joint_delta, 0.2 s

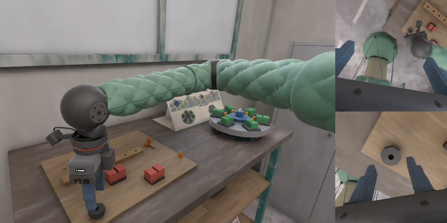R joints 84 53 -91 132 83 -88 51, 565 -168 72, 0 0 -100, 47 -88 0, 48. L joints 118 25 -80 99 -61 106 -100, 637 -25 532, 0 0 -100, 0 -100 0, 110. Torso joints 644. Camera 272 71 401, 42 -84 -33, -89 -45 4

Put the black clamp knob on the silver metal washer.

R500499501498502500499500 L499501500500500500499500
